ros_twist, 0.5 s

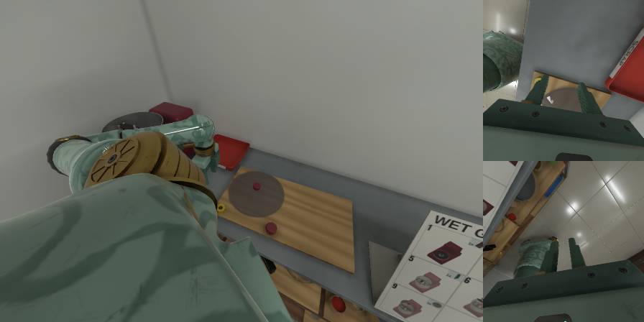R 498 -361 145, 0 0 -100, 9 -100 0, 22. L 188 514 122, 0 0 -100, 70 72 0, 56. Base. Head 64 43. Camera 110 75 599, 32 66 -68, 90 -44 0

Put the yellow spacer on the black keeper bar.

right_twist: {linear: {x: 0.000, y: 0.000, z: 0.000}, angular: {x: 0.00, y: 0.00, z: 0.00}}
right_gripper: {position: 0.022}
left_twist: {linear: {x: 0.007, y: -0.157, z: -0.111}, angular: {x: 0.01, y: 0.01, z: 0.07}}
left_gripper: {position: 0.056}
cmd_vel: {linear: {x: 0.000, y: 0.000}, angular: {z: 0.000}}
head: {pan: 0.00, tilt: 0.00}
